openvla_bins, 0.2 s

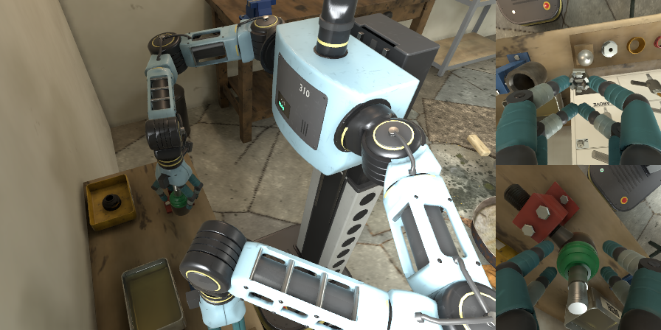R -182 83 848, 0 69 73, 94 25 -24, 56, tips 19 -36 131, 19 36 131, -19 37 131, -19 -36 131. L -41 265 554, 0 69 72, 26 70 -67, 19, tips 19 18 131, 19 -17 131, -19 -7 127, -19 7 128. Base. Camera 778, 0 -69 -72

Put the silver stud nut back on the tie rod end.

128 124 124 128 128 128 128 128 128 128 128 128 128 128 128 128 128 128 128 128 128 128 128 128 128 8 127 128 128 128 128 128 128 128 128 128 128 128 128 128 128
